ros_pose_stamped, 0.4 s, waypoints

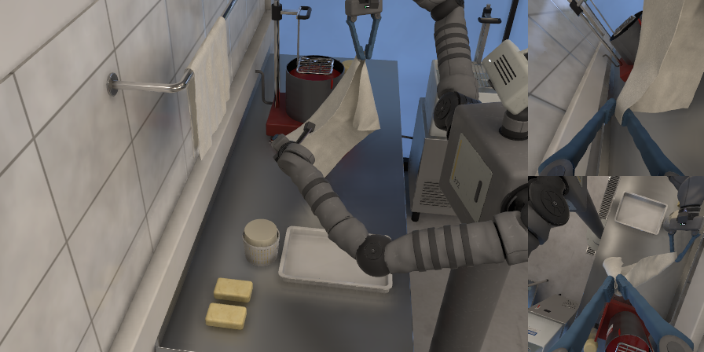R 269 -438 472, -4 25 -97, 98 20 1, 2. L 526 -373 234, 3 -94 -35, -64 25 -72, 2. Camera 731 1034 1168, -9 -80 -60, -99 12 -2
right_pose: {position: {x: 0.2687, y: -0.4375, z: 0.4716}, orientation: {x: -0.628, y: -0.768, z: -0.086, w: 0.094}}
right_gripper: {position: 0.0021}
left_pose: {position: {x: 0.5262, y: -0.3730, z: 0.2339}, orientation: {x: 0.290, y: -0.768, z: 0.540, w: 0.184}}
left_gripper: {position: 0.0016}

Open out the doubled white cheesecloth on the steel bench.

right_pose: {position: {x: 0.2334, y: -0.4910, z: 0.3963}, orientation: {x: -0.598, y: -0.800, z: -0.031, w: 0.041}}
right_gripper: {position: 0.0000}
left_pose: {position: {x: 0.5476, y: -0.4081, z: 0.2583}, orientation: {x: 0.208, y: -0.797, z: 0.567, w: 0.014}}
left_gripper: {position: 0.0000}
